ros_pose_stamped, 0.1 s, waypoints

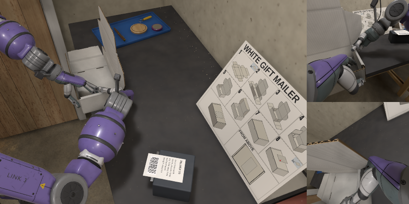R 525 38 890, -16 92 -36, 83 -7 -55, 60, tips 15 -4 124, 15 99 125, 6 44 74, -10 40 66. L 407 75 853, -10 -41 -91, -97 24 0, 66, tips 23 -37 119, 21 -112 120, 5 -124 121, -12 -117 118. Base. Camera 242 -648 1615, 38 56 -74, 82 -57 0
right_pose: {position: {x: 0.5250, y: 0.0376, z: 0.8899}, orientation: {x: -0.702, y: -0.433, z: -0.211, w: 0.525}}
right_gripper: {position: 0.0601}
right_thumb: {thumb_x: 0.0147, thumb_y: -0.0039, thumb_z: 0.1244}
right_index: {index_x: 0.0150, index_y: 0.0985, index_z: 0.1253}
right_middle: {middle_x: 0.0061, middle_y: 0.0439, middle_z: 0.0742}
right_ring: {ring_x: -0.0101, ring_y: 0.0405, ring_z: 0.0660}
left_pose: {position: {x: 0.4069, y: 0.0748, z: 0.8534}, orientation: {x: 0.603, y: -0.768, z: 0.131, w: 0.171}}
left_gripper: {position: 0.0664}
left_thumb: {thumb_x: 0.0233, thumb_y: -0.0369, thumb_z: 0.1186}
left_index: {index_x: 0.0206, index_y: -0.1124, index_z: 0.1201}
left_middle: {middle_x: 0.0048, middle_y: -0.1241, middle_z: 0.1210}
left_ring: {ring_x: -0.0115, ring_y: -0.1173, ring_z: 0.1178}
base: {forward: 0.0000, left: 0.0000, turn_left: 0.000}

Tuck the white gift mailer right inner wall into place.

right_pose: {position: {x: 0.5219, y: 0.0386, z: 0.8852}, orientation: {x: -0.703, y: -0.430, z: -0.200, w: 0.529}}
right_gripper: {position: 0.0559}
right_thumb: {thumb_x: 0.0150, thumb_y: -0.0046, thumb_z: 0.1242}
right_index: {index_x: 0.0114, index_y: 0.0897, index_z: 0.1264}
right_middle: {middle_x: 0.0061, middle_y: 0.0440, middle_z: 0.0742}
right_ring: {ring_x: -0.0101, ring_y: 0.0405, ring_z: 0.0652}
left_pose: {position: {x: 0.4099, y: 0.0751, z: 0.8547}, orientation: {x: 0.603, y: -0.768, z: 0.132, w: 0.170}}
left_gripper: {position: 0.0524}
left_thumb: {thumb_x: 0.0230, thumb_y: -0.0464, thumb_z: 0.1145}
left_index: {index_x: 0.0214, index_y: -0.1133, index_z: 0.1201}
left_middle: {middle_x: 0.0048, middle_y: -0.1233, middle_z: 0.1216}
left_ring: {ring_x: -0.0115, ring_y: -0.1167, ring_z: 0.1183}
base: {forward: -0.0001, left: 0.0002, turn_left: 0.000}
